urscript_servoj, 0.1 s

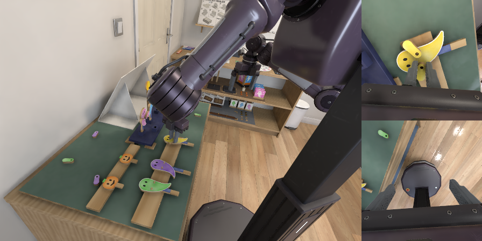R joints 0 1 -32 114 1 -114 31, 374 -36 1039, 0 0 -100, 0 -100 0, 110. L joints -17 45 -13 98 -61 -47 25, 292 320 841, 0 0 -100, -85 -52 0, 15. Torso joints 922. Base. Camera -296 553 1383, 75 -33 -57, -33 -94 11
servoj([-0.0025, 0.0091, -0.5612, 1.9918, 0.0148, -1.9851, 0.5477]) # right
rq_move(0) # right
servoj([-0.2965, 0.7806, -0.2187, 1.7161, -1.0627, -0.8220, 0.4350]) # left
rq_move(219) # left
set_torso([0.922])
set_base([0.000, 0.000, 0.0000])

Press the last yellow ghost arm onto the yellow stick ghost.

servoj([-0.2963, 0.7793, -0.2242, 1.7081, -1.0491, -0.8203, 0.4244]) # left
rq_move(255) # left
set_base([0.000, 0.000, -0.0003])
